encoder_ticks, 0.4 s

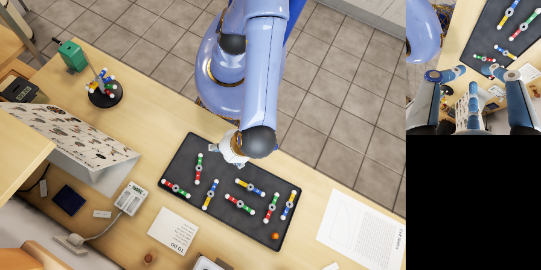R joints -12 16 3 106 -6 73 30, 410 69 259, -23 -15 -96, 95 -23 -19, 34, tips 0 -25 147, 22 13 146, -22 12 147. Torso joints 550. Base. Camera 677 28 961, -38 -5 -92, -28 96 6
1916,2230,2087,3258,1981,2875,2390,34,0,-25,147,22,13,146,-22,12,147,550,0,0,2048

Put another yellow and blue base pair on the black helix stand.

1875,2281,2101,3256,1972,2818,2449,34,0,-25,147,22,13,146,-21,12,146,550,0,0,2048
